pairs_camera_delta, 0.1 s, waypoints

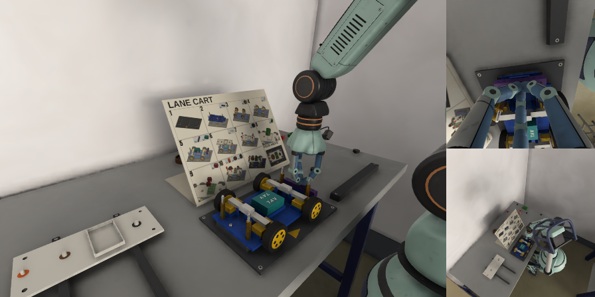R 216 86 608, 1 93 36, 3 36 -93, 0, tips 0 -5 146, 5 4 146, -5 3 146. Base. Camera 360, 0 -93 -37

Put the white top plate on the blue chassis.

position x=+0 y=-11 z=-4 rotation rx=-0.1 ry=+0.0 rz=+0.1 grip=+3 thumb thumb_x=+0 thumb_y=+8 thumb_z=-5 index index_x=-13 index_y=-7 index_z=-8 middle middle_x=+12 middle_y=-6 middle_z=-8 | base forward=+0 left=+0 turn_left=+0.0
